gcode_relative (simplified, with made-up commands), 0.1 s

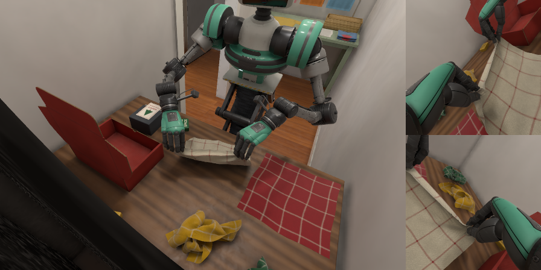R 623 -36 142, 22 22 -95, 67 67 32, 0, tips 14 40 124, 22 52 126, 4 52 126, -13 47 122, -28 49 109. L 529 153 143, 29 -14 -95, -83 45 -32, 0, tips 14 -39 125, 22 -51 126, 4 -50 127, -12 -47 122, -28 -49 109. Base. Camera 1014 267 694, -63 -34 -70, -51 86 4

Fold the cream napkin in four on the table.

T1 G91 G1 X7.2 Y3.4 Z-0.3 A0.2 B-0.2 C-1.0 S0.0
T2 G91 G1 X5.5 Y2.5 Z-0.2 A-0.3 B-0.1 C1.1 S0.1
